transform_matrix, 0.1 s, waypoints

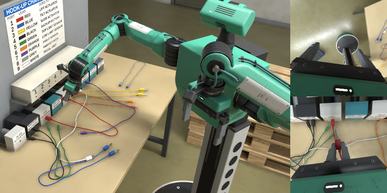R 491 -563 977, 23 -26 -94, -76 -65 -1, 15. L 505 318 1404, 0 0 -100, 0 -100 0, 110. Base. Camera 1088 761 1968, -54 -63 -56, -80 60 8
right matrix: 0.605 -0.762 0.231 0.491 -0.717 -0.647 -0.260 -0.563 0.347 -0.008 -0.938 0.977; gripper: 0.015
left matrix: 1.000 0.001 -0.002 0.505 0.001 -1.000 0.000 0.318 -0.002 0.000 -1.000 1.404; gripper: 0.110
base: 0.000 0.000 0.000

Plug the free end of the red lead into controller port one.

right matrix: 0.597 -0.768 0.233 0.535 -0.721 -0.641 -0.263 -0.565 0.351 -0.011 -0.936 0.982; gripper: 0.000
left matrix: 1.000 0.001 -0.001 0.505 0.001 -1.000 -0.001 0.318 -0.001 0.001 -1.000 1.403
base: 0.000 0.000 0.001
